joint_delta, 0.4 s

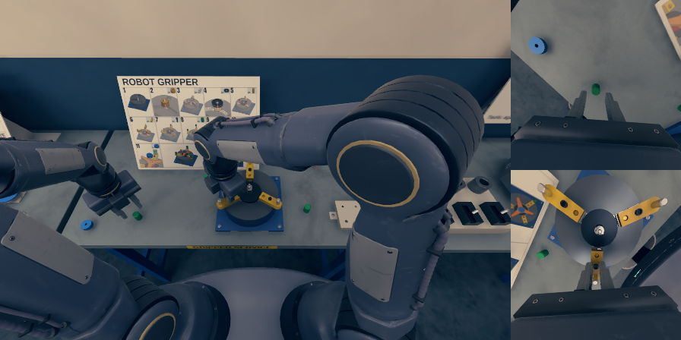R joints -59 39 -16 100 -5 56 98, 344 74 104, 0 0 -100, -77 -64 0, 13. L joints -25 12 -53 121 -12 43 26, 326 354 60, 0 0 -100, 70 -71 0, 35. Torso joints 502. Base. Head 0 54. Camera 45 1 645, 58 0 -81, 0 -100 0

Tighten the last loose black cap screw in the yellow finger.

R595491630498407515059500 B500500500
